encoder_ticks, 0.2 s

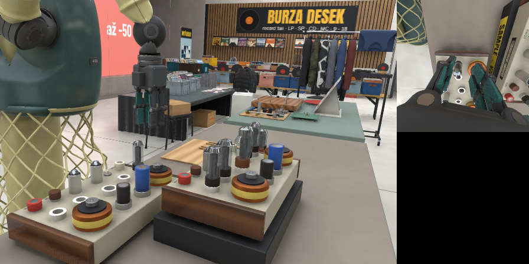R joints 149 26 0 124 -47 -31 -36, 591 -341 222, 1 0 -100, 91 -42 1, 41. Torso joints 723. Base. Camera 941 -1130 409, -25 94 -25, 96 27 4
3740,2339,2053,3460,1509,1700,1644,41,723,0,0,2048

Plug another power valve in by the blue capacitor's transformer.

3704,2306,2108,3419,1549,1683,1670,46,722,0,0,2048
